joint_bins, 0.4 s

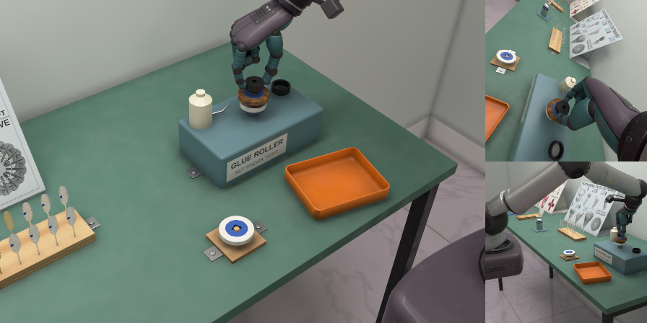R joints 35 57 54 76 -7 56 -77, 613 62 149, -1 0 -100, 19 98 0, 16, tips 15 25 125, 15 67 126, 7 45 63, -10 43 56, -22 42 51. Torso joints 630. Camera -166 581 791, 63 -41 -66, -51 -86 4

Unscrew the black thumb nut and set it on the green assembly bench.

107 150 134 82 111 197 69 2 128 128 128 128 128 128 128 128 128 128 128 128 128 128 128 128
